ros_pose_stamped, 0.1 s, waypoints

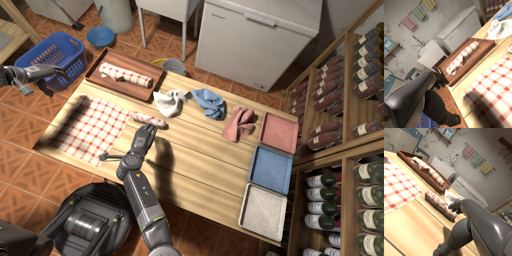R 489 -274 73, 25 4 -97, 95 17 26, 96, tips 15 -13 123, 21 106 124, 4 107 125, -13 107 122, -28 104 102. L 559 139 153, 9 -1 -100, -98 18 -9, 80, tips 15 1 124, 21 -94 126, 4 -94 125, -13 -95 121, -28 -96 107. Base. Camera 290 -489 858, 39 4 -92, 33 -94 9
right_pose: {position: {x: 0.4892, y: -0.2737, z: 0.0727}, orientation: {x: 0.637, y: 0.760, z: 0.099, w: 0.084}}
right_gripper: {position: 0.0960}
right_thumb: {thumb_x: 0.0152, thumb_y: -0.0127, thumb_z: 0.1228}
right_index: {index_x: 0.0212, index_y: 0.1061, index_z: 0.1240}
right_middle: {middle_x: 0.0043, middle_y: 0.1066, middle_z: 0.1252}
right_ring: {ring_x: -0.0128, ring_y: 0.1069, ring_z: 0.1218}
right_little: {little_x: -0.0281, little_y: 0.1044, little_z: 0.1022}
left_pose: {position: {x: 0.5590, y: 0.1391, z: 0.1529}, orientation: {x: -0.638, y: 0.769, z: -0.032, w: 0.030}}
left_gripper: {position: 0.0805}
left_thumb: {thumb_x: 0.0152, thumb_y: 0.0012, thumb_z: 0.1241}
left_index: {index_x: 0.0208, index_y: -0.0942, index_z: 0.1256}
left_middle: {middle_x: 0.0037, middle_y: -0.0942, middle_z: 0.1253}
left_ring: {ring_x: -0.0127, ring_y: -0.0950, ring_z: 0.1215}
left_little: {little_x: -0.0279, little_y: -0.0958, little_z: 0.1067}
base: {forward: 0.0000, left: 0.0000, turn_left: 0.000}

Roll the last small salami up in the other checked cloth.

right_pose: {position: {x: 0.5000, y: -0.2699, z: 0.0738}, orientation: {x: 0.638, y: 0.758, z: 0.103, w: 0.086}}
right_gripper: {position: 0.0911}
right_thumb: {thumb_x: 0.0152, thumb_y: -0.0022, thumb_z: 0.1238}
right_index: {index_x: 0.0212, index_y: 0.0971, index_z: 0.1250}
right_middle: {middle_x: 0.0043, middle_y: 0.1011, middle_z: 0.1252}
right_ring: {ring_x: -0.0128, ring_y: 0.1019, ring_z: 0.1218}
right_little: {little_x: -0.0281, little_y: 0.1004, little_z: 0.1042}
left_pose: {position: {x: 0.5586, y: 0.1395, z: 0.1530}, orientation: {x: -0.640, y: 0.767, z: -0.034, w: 0.028}}
left_gripper: {position: 0.0810}
left_thumb: {thumb_x: 0.0148, thumb_y: 0.0019, thumb_z: 0.1243}
left_index: {index_x: 0.0208, index_y: -0.0941, index_z: 0.1257}
left_middle: {middle_x: 0.0038, middle_y: -0.0950, middle_z: 0.1252}
left_ring: {ring_x: -0.0127, ring_y: -0.0952, ring_z: 0.1217}
left_little: {little_x: -0.0277, little_y: -0.0955, little_z: 0.1071}
base: {forward: -0.0001, left: 0.0005, turn_left: 0.000}
